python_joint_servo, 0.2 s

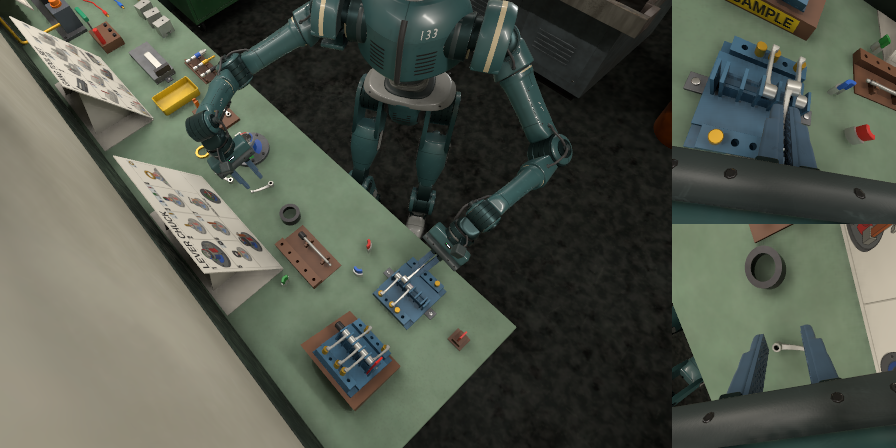R joints 57 51 -37 85 -94 102 -28, 505 -310 124, 2 37 -93, 80 -56 -20, 34. L joints 42 43 -40 92 -113 52 5, 605 187 71, 59 -52 -62, -48 -84 24, 4. Torso joints 436. Base. Camera 977 170 1062, -39 -20 -90, -32 94 -7
right.servo_j([0.989, 0.896, -0.652, 1.484, -1.632, 1.783, -0.483])
right.gripper.move(0.034)
left.servo_j([0.739, 0.750, -0.701, 1.613, -1.966, 0.899, 0.085])
left.gripper.move(0.004)
torso.move(0.436)
base.move(0.000, 0.000, 0.000)

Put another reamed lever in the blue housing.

right.servo_j([0.991, 0.954, -0.687, 1.474, -1.627, 1.790, -0.697])
left.gripper.move(0.000)
